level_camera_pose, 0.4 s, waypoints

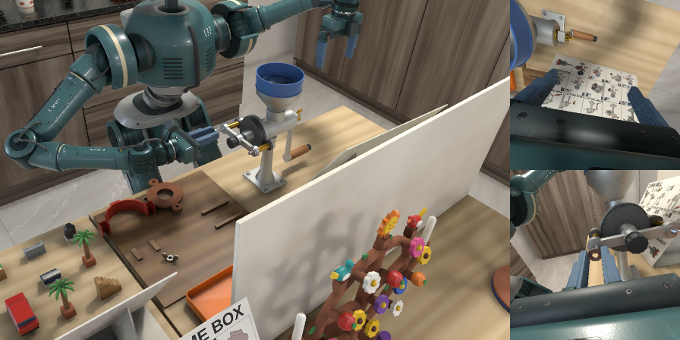R -68 707 1046, 77 1 64, 64 -1 -77, 20. L 259 532 1193, 0 100 0, 77 0 64, 110. Base. Camera 1682, 4 62 78, 100 -7 0
R483677512577501564564499423020 L565633548500600500577500564110 B500500500

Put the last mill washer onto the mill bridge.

R484677513577501564564499423015
